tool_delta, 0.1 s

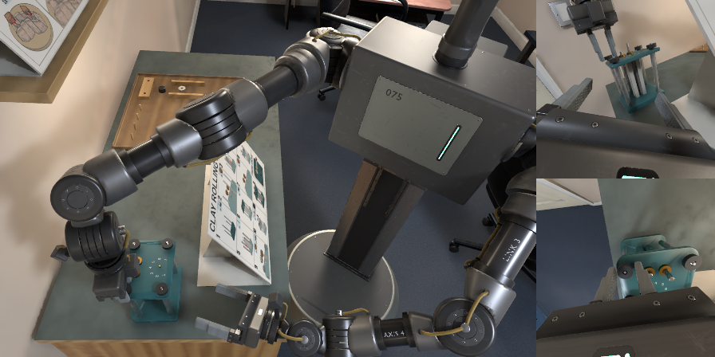R -247 748 309, 0 100 0, -15 0 99, 32. L -68 800 297, -95 0 30, 26 50 83, 110. Base. Camera 920, 5 77 64, 100 -7 0

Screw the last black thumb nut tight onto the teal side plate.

R500500499500500445500 L501500500 B500500500
